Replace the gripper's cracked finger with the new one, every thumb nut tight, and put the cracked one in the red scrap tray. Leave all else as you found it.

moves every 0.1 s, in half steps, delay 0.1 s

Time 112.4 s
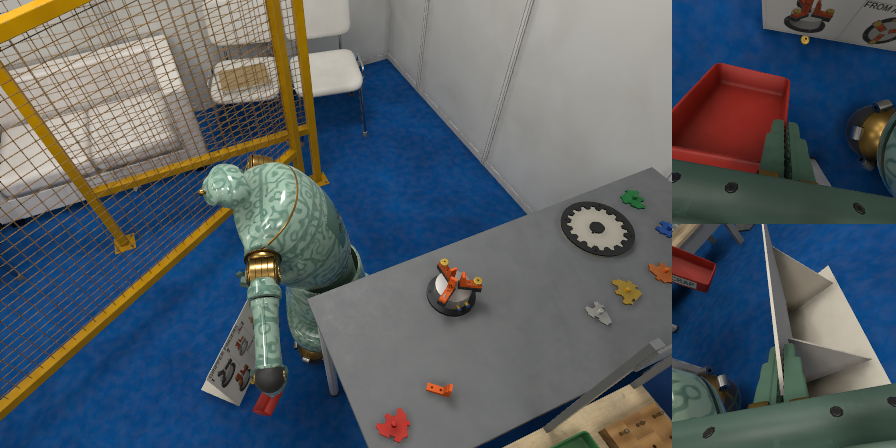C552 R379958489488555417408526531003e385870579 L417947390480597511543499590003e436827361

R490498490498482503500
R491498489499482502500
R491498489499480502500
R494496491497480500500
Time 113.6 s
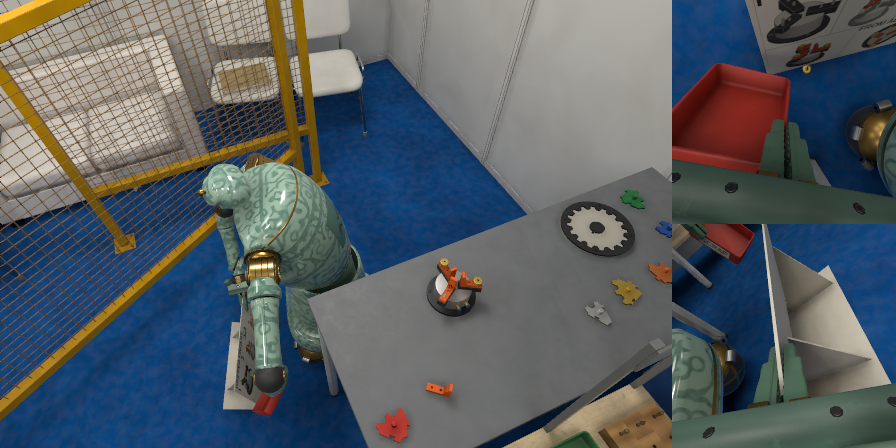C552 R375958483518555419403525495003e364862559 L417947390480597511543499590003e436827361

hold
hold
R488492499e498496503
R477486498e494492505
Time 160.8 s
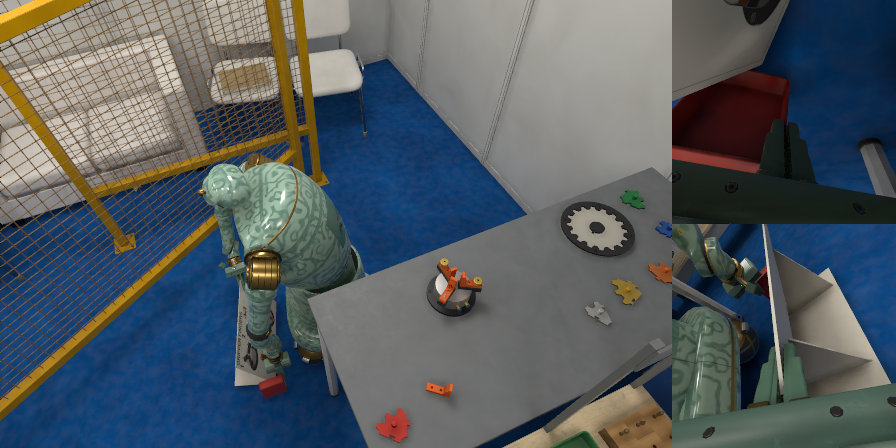C552 R370957509529554421409542495003e362858571 L416999415512593464595500532003e411877423

hold
hold
R501496498494500498500
hold
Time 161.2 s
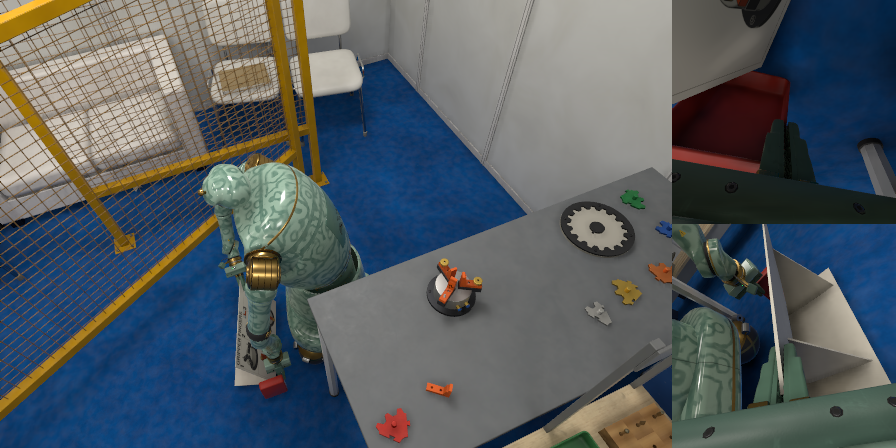C552 R370957509529554421409542495003e361858572 L416999415512593464595500532003e411877423

hold
hold
R502494497
R504492495
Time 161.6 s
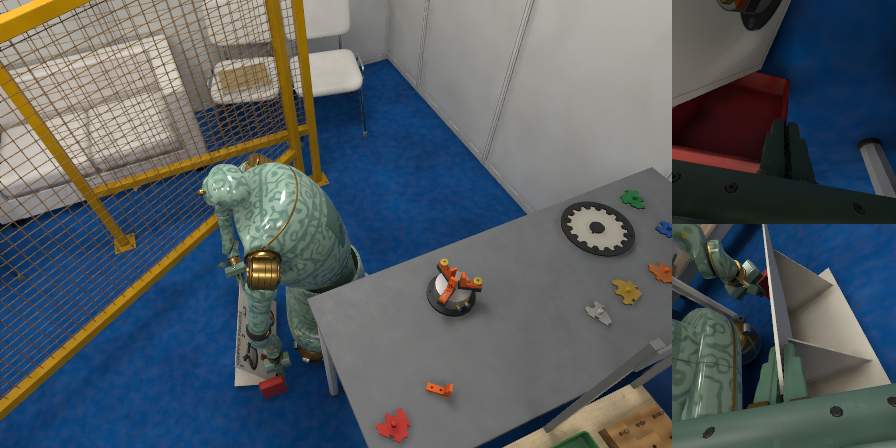C552 R370957509530553421410542495003e362858572 L416999415512593464595500532003e411877423

R502490494
R502492494 L500498503502502501500
R503492492
hold
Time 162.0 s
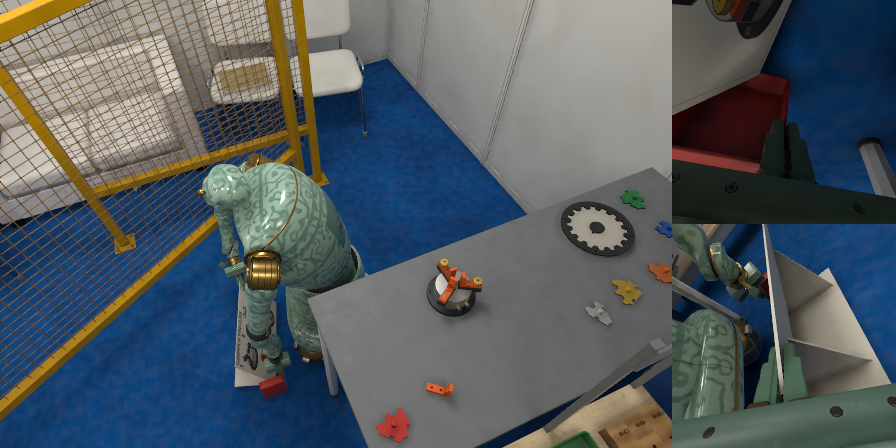C552 R371955508530552420410543494003e361857572 L416999415512593465595500531003e411877423

R502496497 L498500499
hold
hold
hold
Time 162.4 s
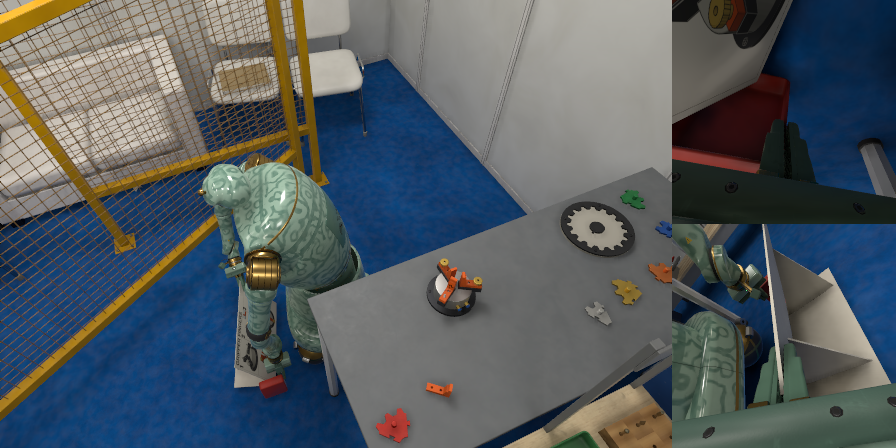C552 R371955507530552420410543494003e361857572 L416999415512593465595500531003e411877423

R501498498
R502496497
R503494492 L501498496506500502500
R503492492 L501496491512500504500
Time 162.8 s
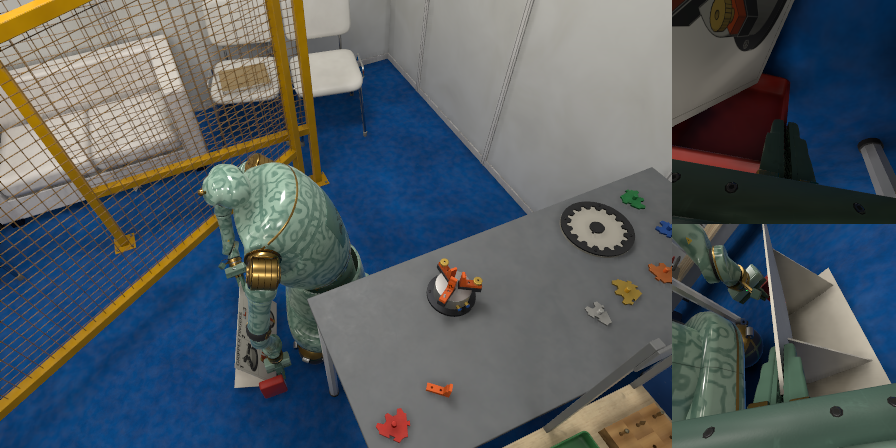C552 R371955507530552420410543494003e361857572 L416999415512593465595500531003e411877423

R503492492 L502494487515500506500
R502494494 L503494485516500505500
R502494494 L505494484516500505500
R503492492 L505496484516500505500
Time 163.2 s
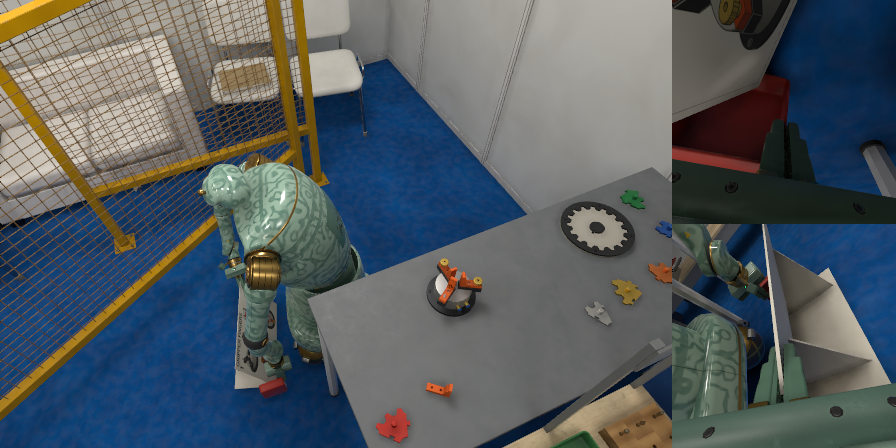C552 R372954505530551420410543494003e361857572 L417999412508597475595500531003e410875414

R503492492 L506496482518498506500
R503492492 L505496479521498508500
R504490491 L506496477521500508500
R503490490 L507496480523500506500
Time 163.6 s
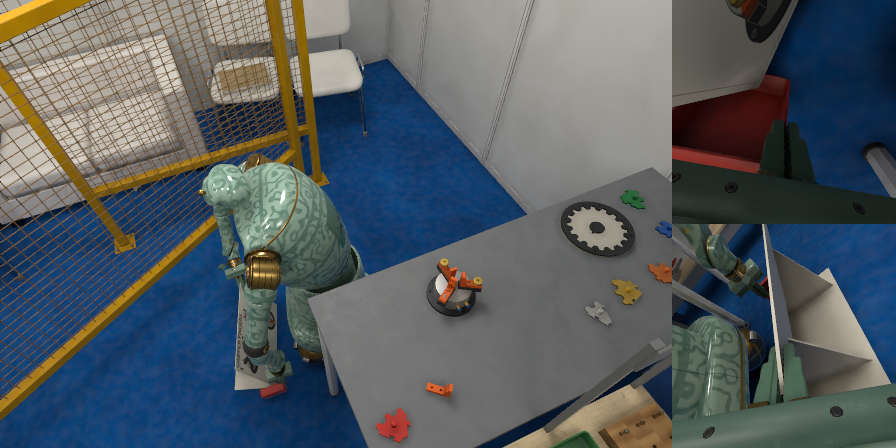C552 R372952503530551420410543494003e360856572 L418998409504599489595499531003e411873406

R503492490 L506498482521498508500
R503494490 L504500481520498507500
R504494488 L504500481519500509500
R504494488 L507500480517500507500
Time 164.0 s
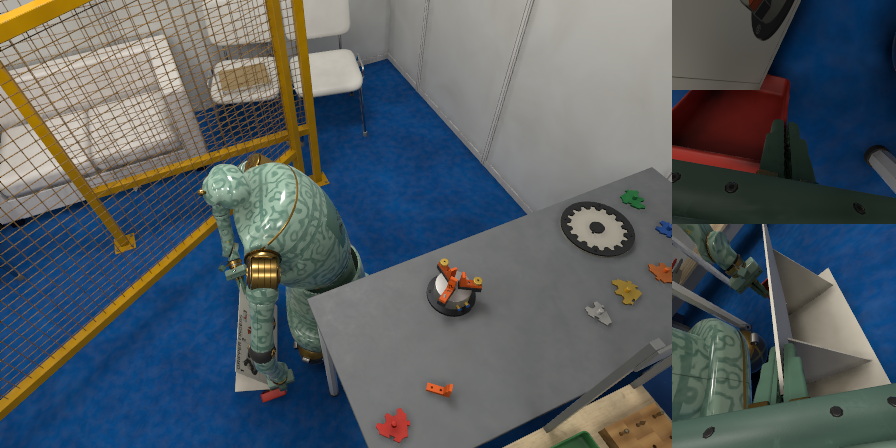C552 R373951501530552420410543494003e359855571 L419998405500600505595499531003e418871400

R504494488499500502500 L507500480515500506500
R505492489 L507500483512498504500
R504492491 L507500487508498503500
R505492494497500498500 L505500494505500504500
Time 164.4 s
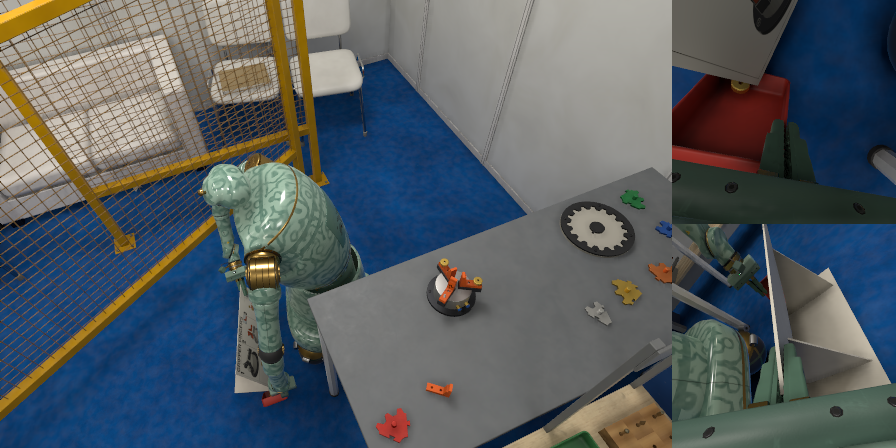C552 R374951499529553420409542494003e358855571 L420998402497599515595498531003e426872400

R502494497 L501498498503500502500
L501498498
hold
hold
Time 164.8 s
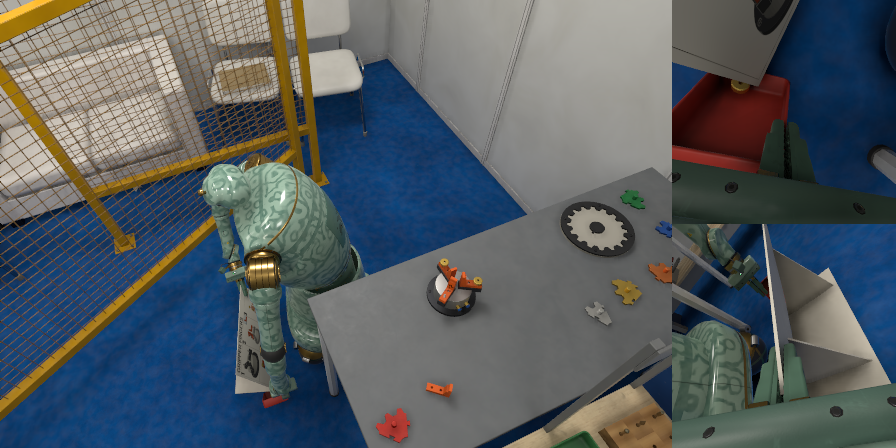C552 R374951498530553420410542494003e358855571 L420998401496598517595499531003e427873402

R495494516
R489492532
R485490544
R486490547
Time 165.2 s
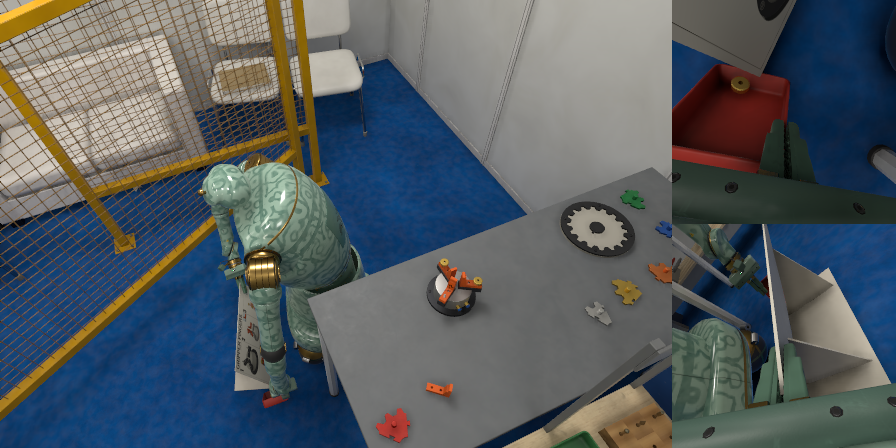C552 R372950503530553420410542494003e358854572 L420998401496598517595499531003e427873402

R483492544497506500500
R483494534497512498500
R482498521497520498500
R480500510496524495500
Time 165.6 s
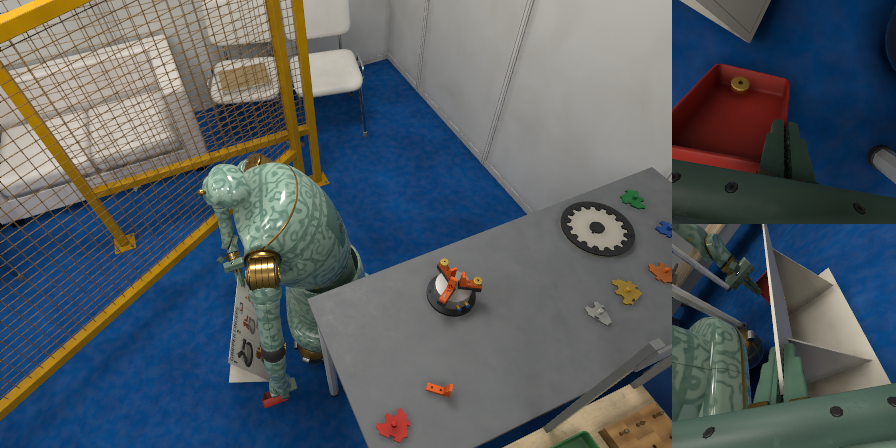C552 R369949511525552418410543500003e358852579 L420998401496598517595499531003e427873402

R483502500496528495500
R484502495495528494500
R484502495494528495500
R484502495494528495500e533516519 L498496499
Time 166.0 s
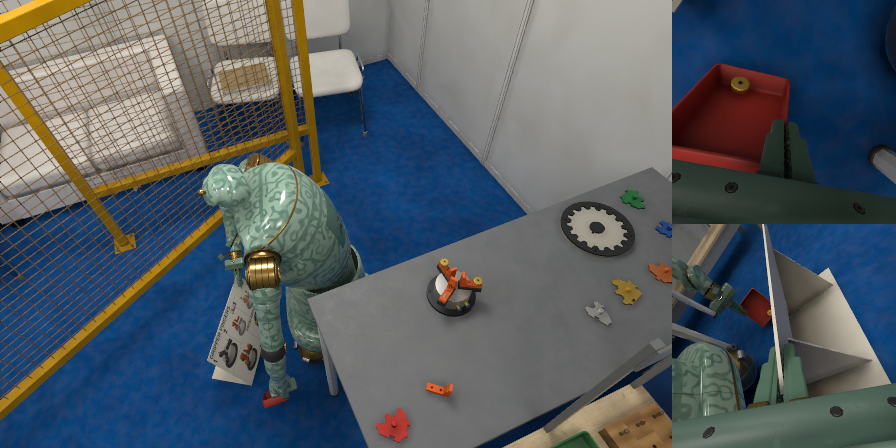C552 R364950511508551414413545518003e363854584 L420998401496598517595499531003e427873402

R485502497496528495500e534516522 L496484502
R486500499495528494500e535516520 L491470509502500501500
R488498503494528495500e536514519 L479462532509500504500
R489500509494528498500 L465460559517498507500
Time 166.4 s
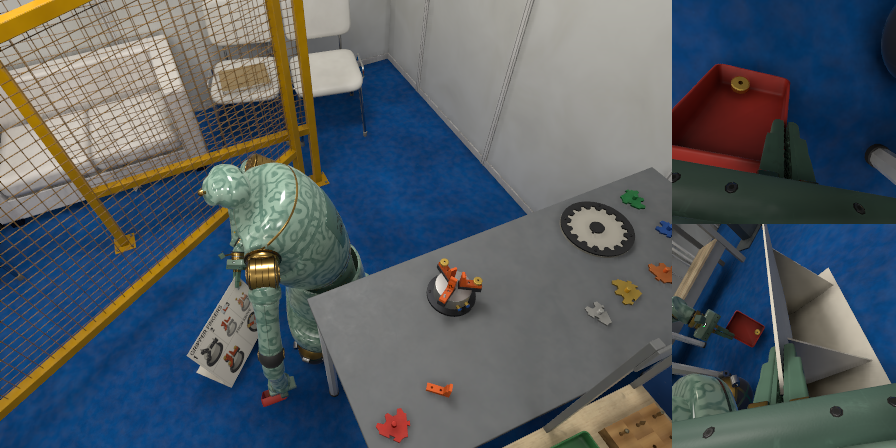C552 R361951511491549414420548536003e370858588 L419995402495598518595499531003e427870395

R492500511495528496500 L452464579521496508500
R492500514495528496500 L447466587523496509500
R493498517495528496500 L444468590523498509500
R495496521494526498500 L446468592523496509500
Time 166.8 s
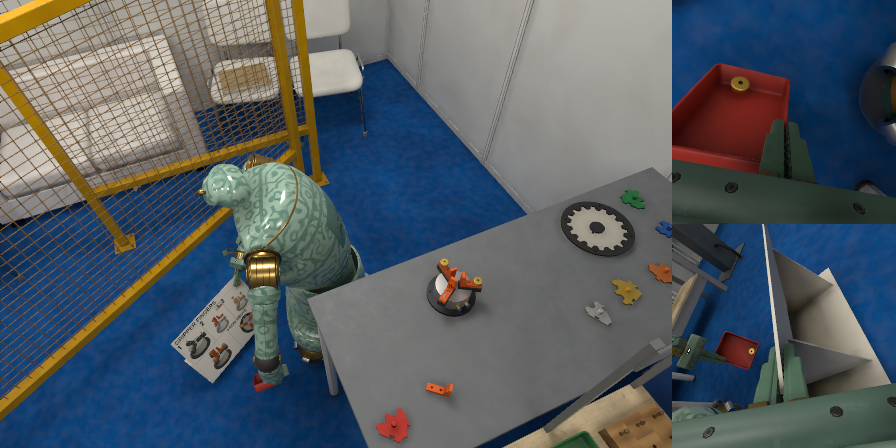C552 R358952514472549418431549553003e379861593 L410988419489594532594499533003e424866390

R495496524496526499500 L445470593526496509500
R496496526496528499500 L446470592526496509500
R499496529496528499500 L445470589523496509500
R500496530496528499500 L446470592523496509500
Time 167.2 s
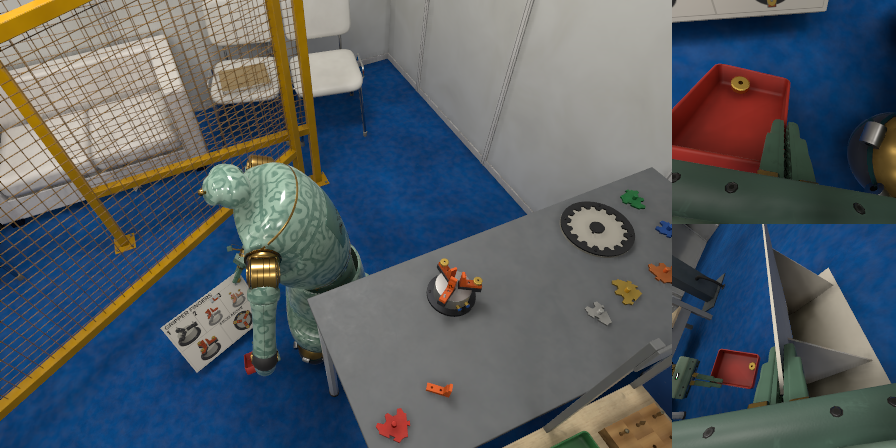C552 R357952519456549425444550566003e389863597 L399982438483587547594499535003e422867392

R500496534497528500500 L446470592525496510500
R501494536496526502500 L448470588525498510500
R499494536496526502500 L453472582521498508500
R500496534497528500500 L456474572519496509500
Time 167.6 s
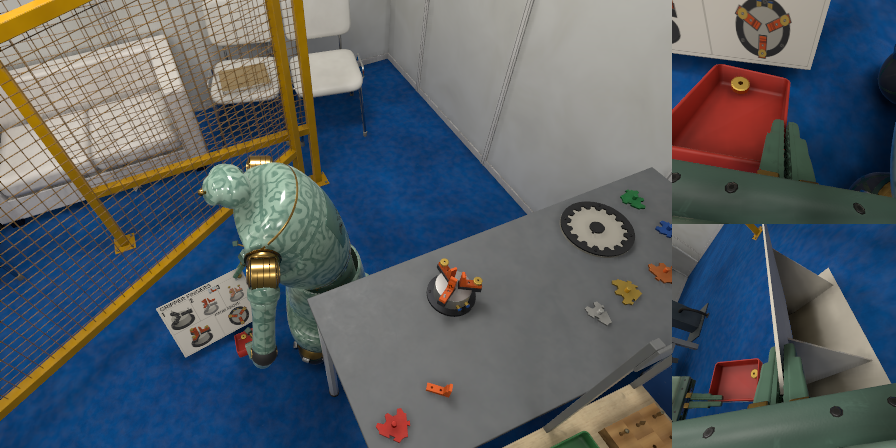C552 R357952527441549436459550576003e398864599 L387977457477576561593499537003e420870398

R501496533497526500500 L466480554515496506500
R500494530496522502500 L477486538509498504500
R499494522496516502500 L488492521505500504500
R501496516496512502500
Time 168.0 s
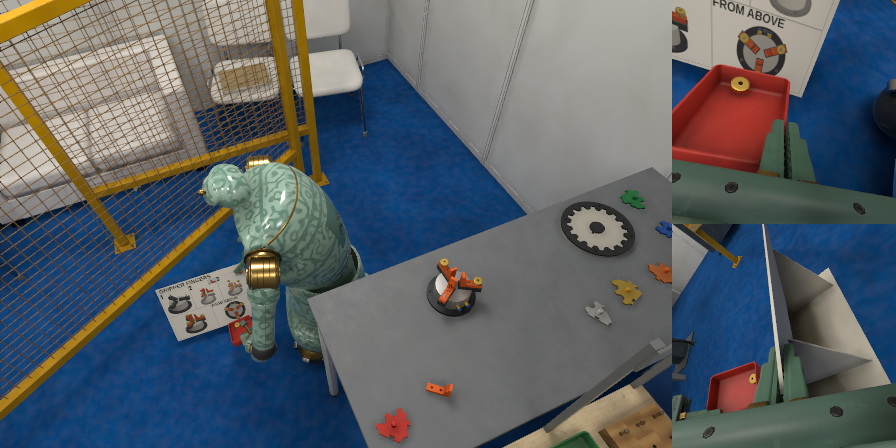C552 R357952534430550449475550583003e405865601 L381973467474570567592498538003e418873403

hold
hold
R498496499499500504500
R500496500
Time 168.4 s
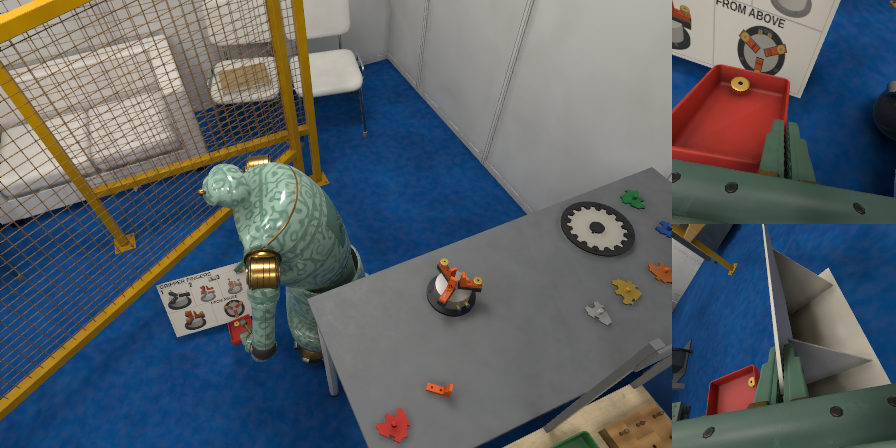C552 R357952535428549451478551583003e407865601 L381973468473569567592499538003e418873404

R501496498499500504500
hold
hold
hold
R500496500499500504500
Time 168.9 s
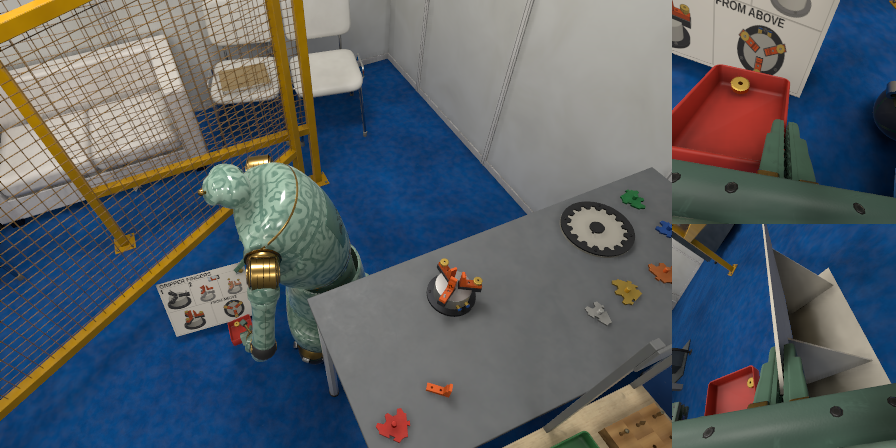C552 R357952535428549451478550584003e407865601 L381973468473569567592499538003e418873404

B498498500
B492491500
L502496501 B483482500
B474473501
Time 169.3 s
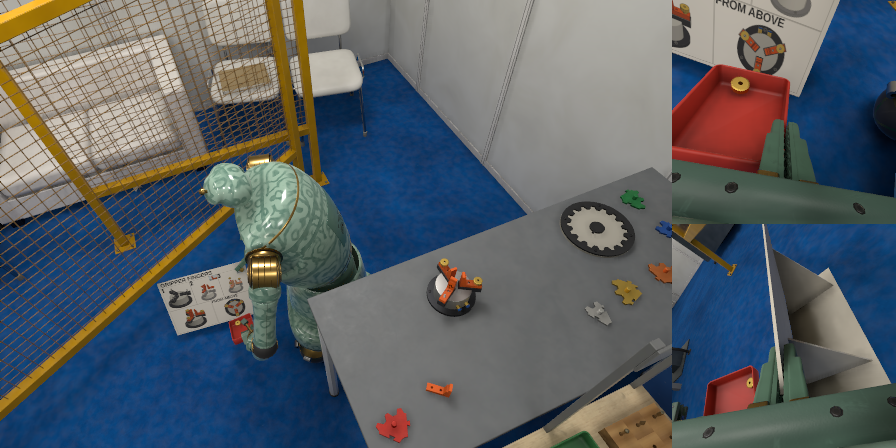C552 R359952538428549451477550584003e408865602 L383974470474569567592498538003e419873405

B467466501
B462461501
B460459500
B460459501
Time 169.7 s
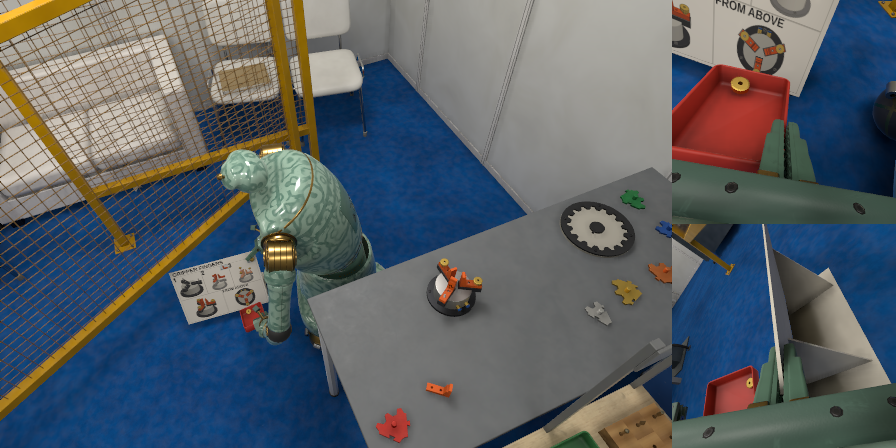C552 R371952553428549451477550584003e419865617 L395973486473569567592499538003e431873420

B463462501
B468467501
B476475500
B485484500
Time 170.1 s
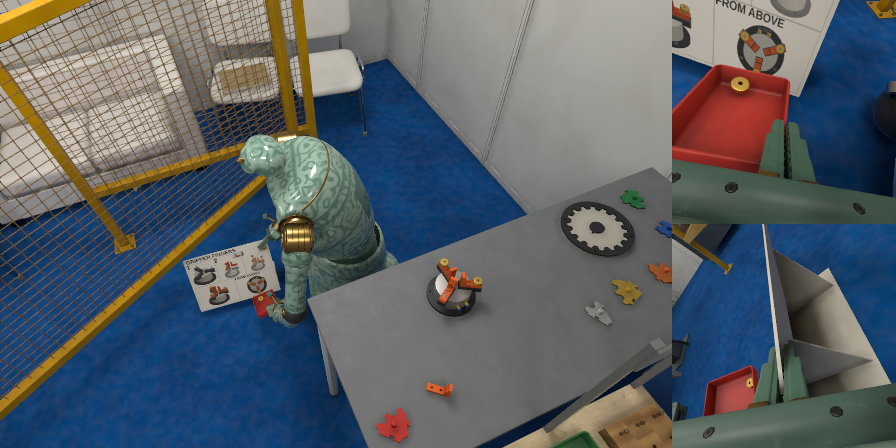C552 R383952570428549451477550584003e432865634 L408973502473569567592499539003e444873437

B492493500
B492497504
B483496509
B471493514
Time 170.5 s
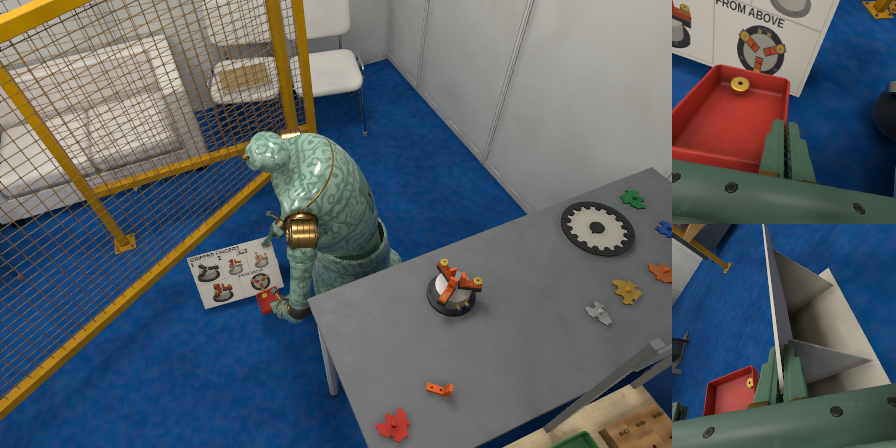C552 R387953572428549451477550584003e436865638 L412974505473569567592498539003e449873442

B461490519
B452488524
B444486529
B439484531
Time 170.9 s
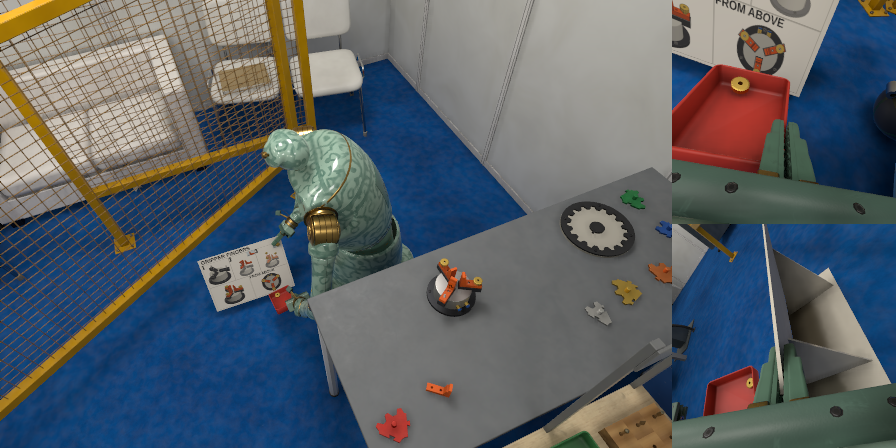C552 R402952572431549446472550582003e445865641 L431973507469569565590499544003e469873445

B434482533
B432481534
B434482533
B437483532
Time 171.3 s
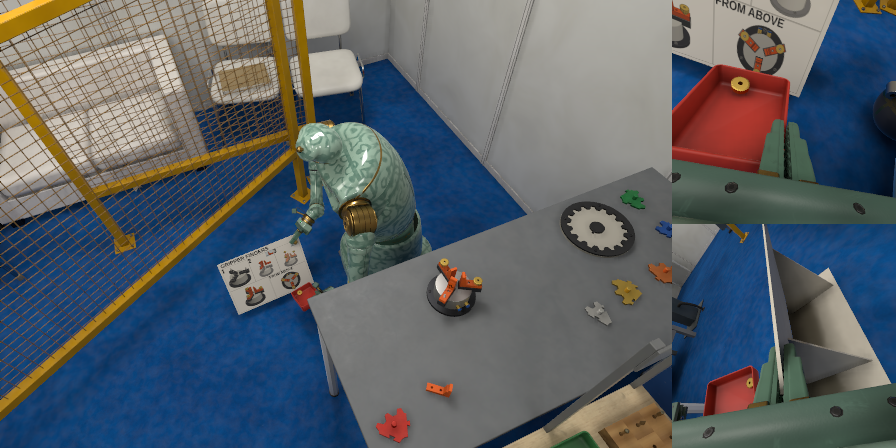C552 R425952574437549440464550579003e461865646 L460973512463569562585499553003e503873454

B440484530
B447486526
B456489522
B465491517
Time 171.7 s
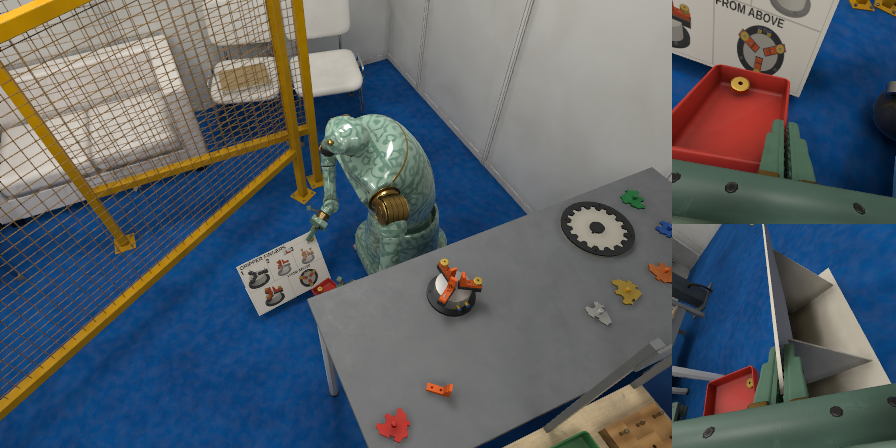C552 R445952577442549435458550576003e476865652 L484973518458569558580499560003e534873464

B476494512
B488497506
hold
hold
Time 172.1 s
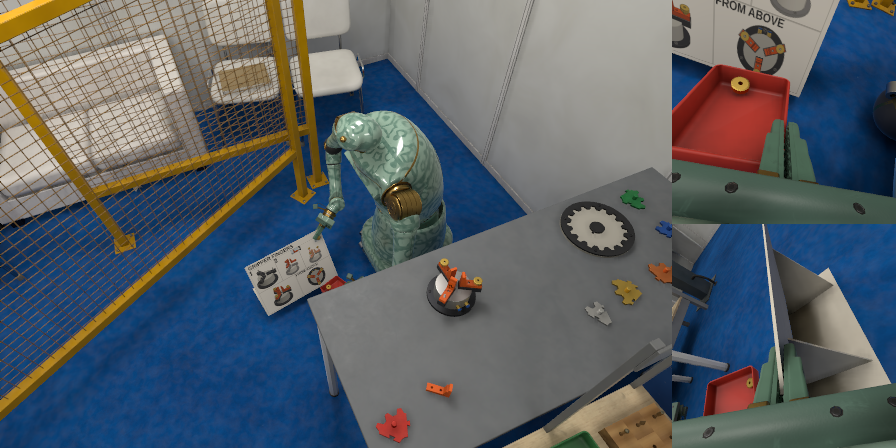C552 R452952579444549433455550574003e482865656 L493973521456569557578499562003e547873470

hold
R500498500
R500494500 L500496500
R500484500e508490503 L498488499e505490504
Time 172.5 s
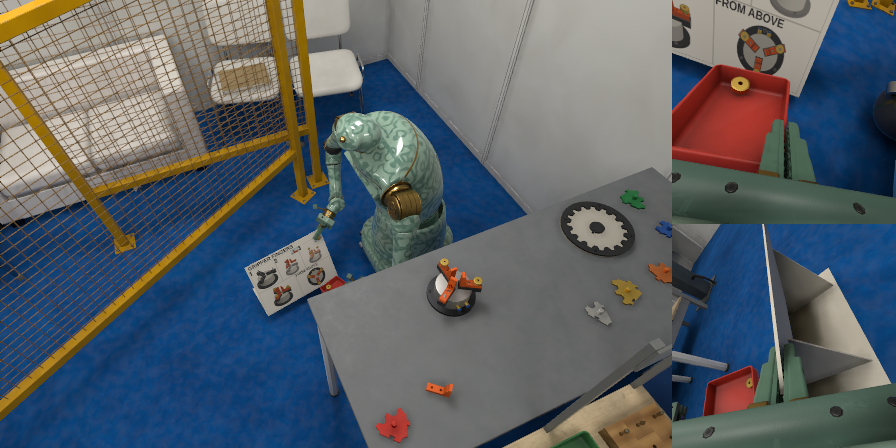C552 R451953579444549433455550574003e482865655 L493973521456569557578499562003e547873470

R498474499e515480503 L497476498e509480509
R497462500496500505500e519470501 L497466498499500502500e511468513
R500456500e519464501 L500458500e511462513
R498446499e518456506 L500450500e511454508
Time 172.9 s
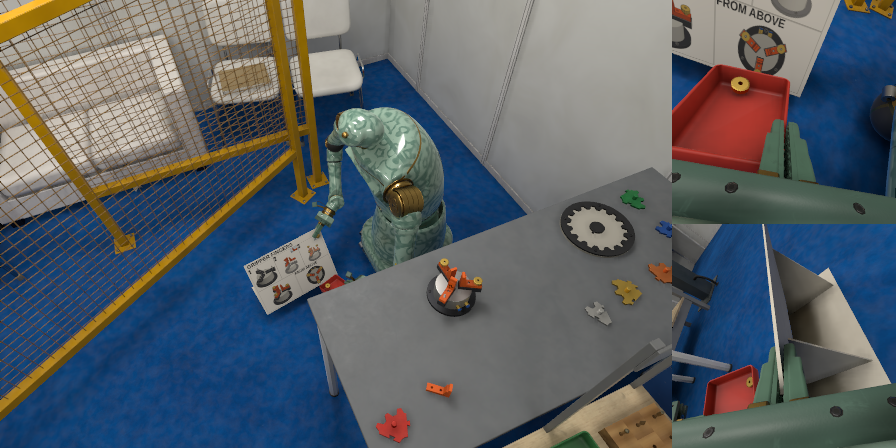C552 R451947579444549433455550574003e484861656 L492968520456569557579499562003e548869470

R501440498e519454509 L500442500e514452501
R498442499496500505500e516454509 L498444499500500503500e512452501
R498448499e515458503 L500450500e510456507
R501454498e514460501 L502456501e508458513
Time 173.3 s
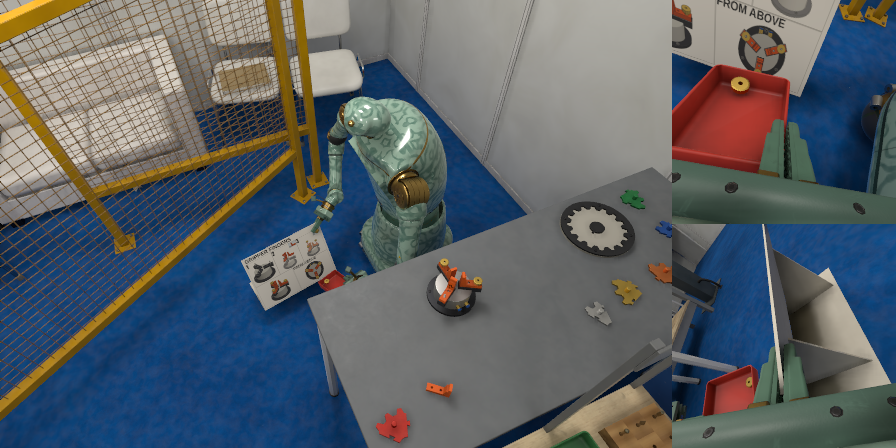C552 R451936579443548433455549574003e487852658 L492957520455569557578500562003e550859471

R500452500e513458502 L502456501e509458511
R500454500e512460501 L500456500e508458513
R500456500e513460499 L500458500e507460515
R501454498e513458499 L500456500e506456512
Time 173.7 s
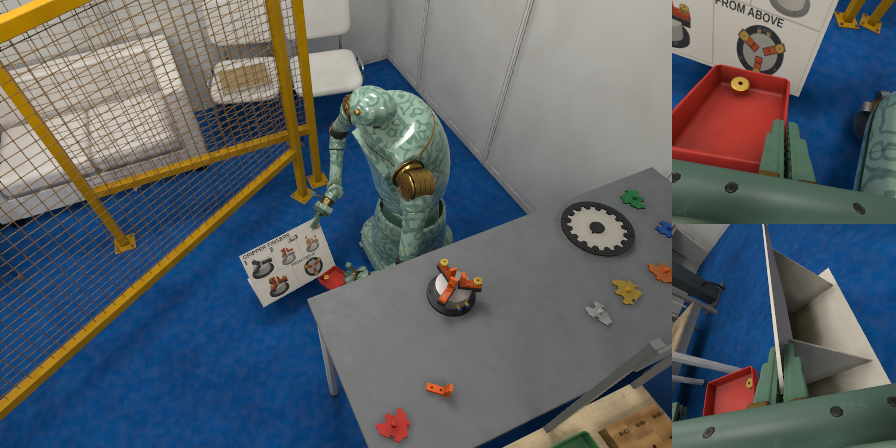C552 R450927579443548433455549574003e490843658 L492948520455569557578500562003e552851473

R500454500e513458499 L502456501e507458515
R500452500e512458501 L502454501e508456513
R501454498e513458499 L500456500e507458515
R501456498e511460498 L500458500e505458516
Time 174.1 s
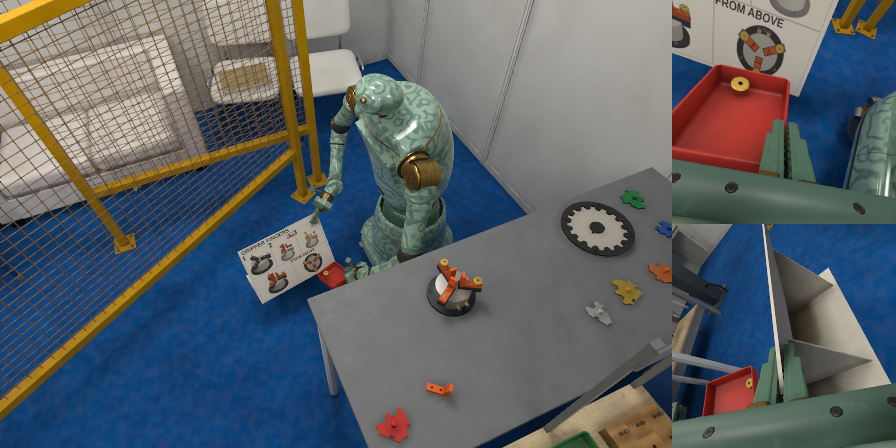C552 R450918579443548433455549574003e492835658 L492939520455569557578500562003e553842476

R503454500e512458501 L500458500e507458515
R502454501e512458501 L502456501500500500500e505458514
R503454500e512458501 L503456500e505458514
R500452500e510458500 L502456501e507456515
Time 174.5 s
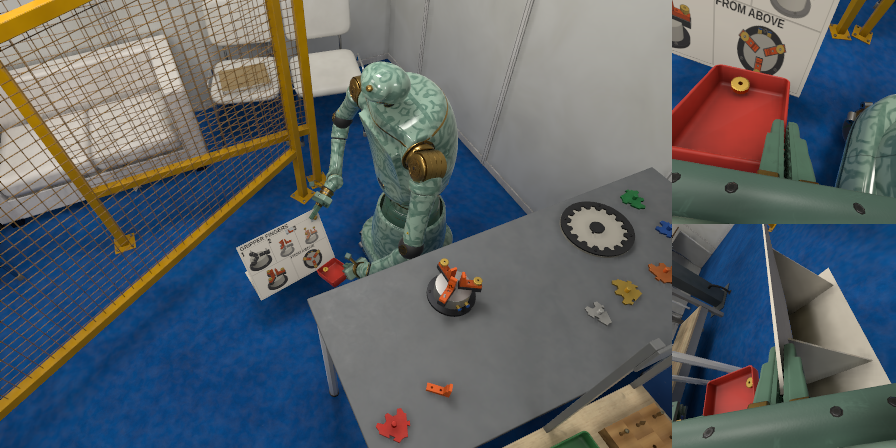C552 R451910579443548433455549574003e494826658 L492931520455569557578500562003e554833479

R500454500e510458500 L502458501e505458516
R500456500e510460497 L502458501e504458518
R501456498e510460497 L503458500500500500500e503458517
R503454500e510458500 L503456500e504456515
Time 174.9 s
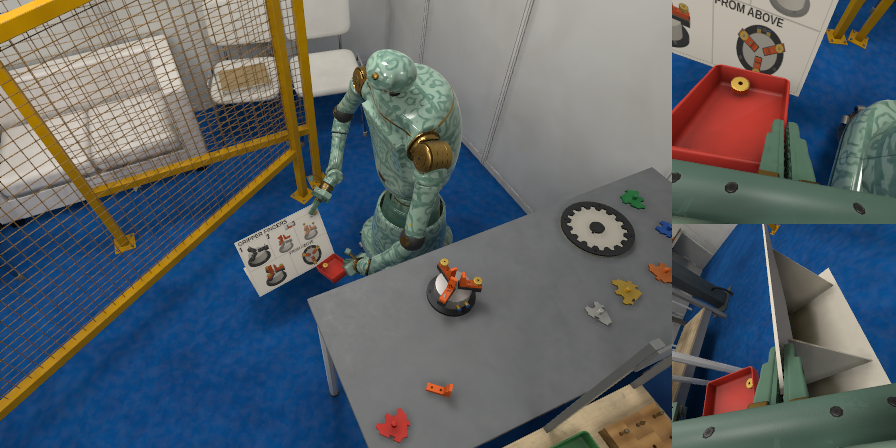C552 R451901579443548433455549574003e496818657 L492922521455569557578500562003e555824482

R503454500e510458500 L502458501e501458518
R503456500e510458500 L502458501500500500500e501458518
R502460501497500500500e508460496 L503462502e500460524
R502468501e508462489 L503470502e489460539
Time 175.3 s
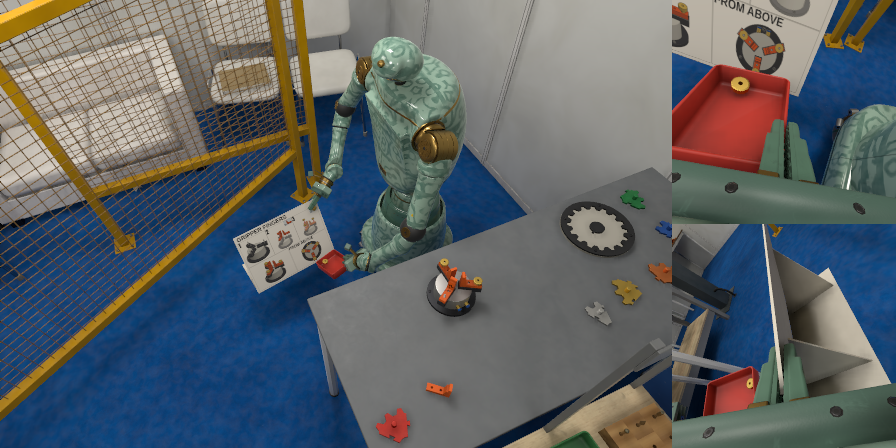C552 R451893579443548433455549574003e498809656 L492913520456569557578499562003e555816486

R503478500e507474490 L503480502500500500500e488472533
R503488500e505488496 L502490501e495486516
R502494501499502502500e502498504 Le502498501
Re500500503
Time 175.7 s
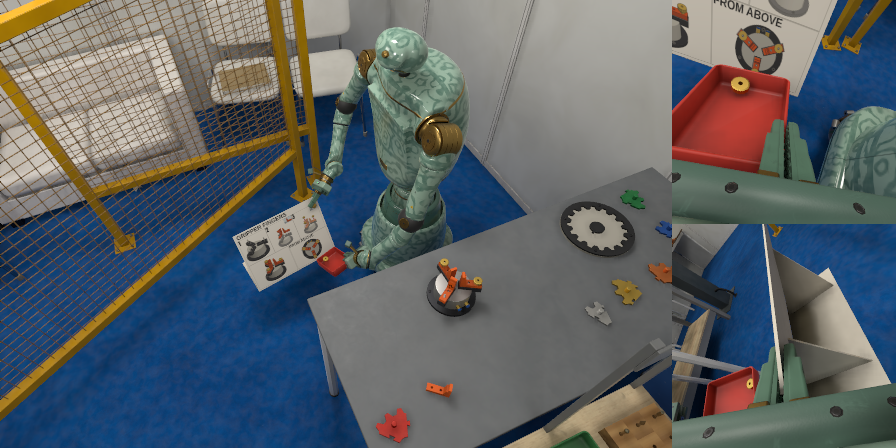C552 R452890579444549433455550574003e499804654 L493910521456569557579499562003e553810492

hold
hold
L487484498498504499500
L471468499497510498500
